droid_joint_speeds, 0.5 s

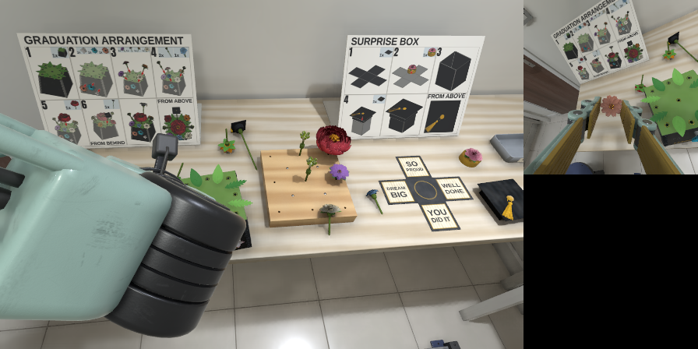R joints 37 54 88 48 68 85, 798 -294 241, 21 71 -67, 51 -67 -54, 41. Torso joints 244. Base. Camera 693 -628 671, 50 34 -80, 63 -78 6

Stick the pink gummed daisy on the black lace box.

[0.22, 0.25, -0.06, 0.44, 0.39, -0.13, 0.82, 0.000, 0.000, 0.000, 0.000]
